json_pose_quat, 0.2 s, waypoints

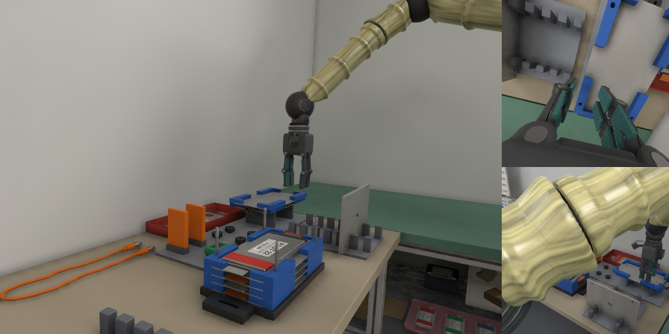R 738 -425 958, -1 0 -100, 95 -31 -1, 40. Base. Camera 596 612 1130, 27 -96 -13, -96 -27 3
{"arm": {"position": [0.738, -0.425, 0.958], "rotation": [0.002, -0.809, -0.588, 0.002], "gripper": 0.040}, "base": [0.000, 0.000, 0.000]}

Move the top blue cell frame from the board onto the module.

{"arm": {"position": [0.737, -0.427, 0.940], "rotation": [0.003, -0.811, -0.585, 0.002]}}
